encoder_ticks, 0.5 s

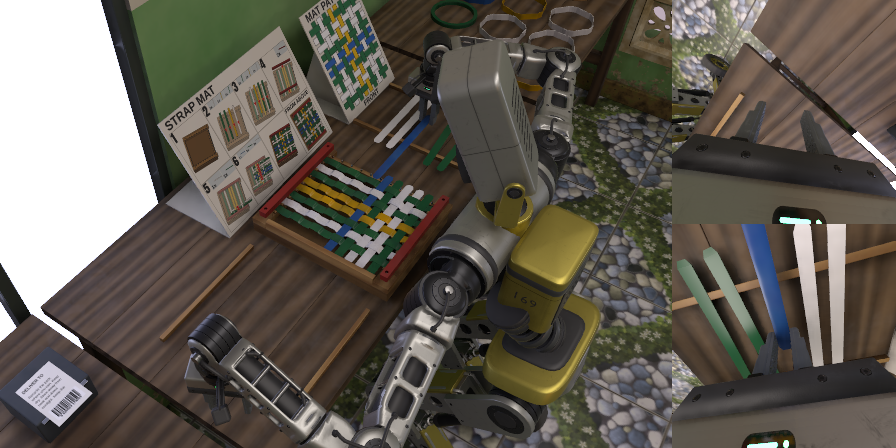R joints 93 76 -84 110 -86 98 -56, 388 -360 51, 0 0 -100, 100 2 0, 18. L joints 110 105 -84 104 91 -115 -62, 257 537 106, 0 0 -100, 88 48 0, 50. Torso joints 235. Base. Camera -202 878 1206, 38 -53 -76, -82 -58 0
3109,2910,1095,3301,1069,3169,1408,18,3294,3238,1090,3229,3089,736,1346,50,235,0,0,2048

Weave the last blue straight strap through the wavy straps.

3108,2895,1096,3315,1073,3167,1436,14,3294,3238,1091,3230,3089,736,1346,50,235,0,0,2048
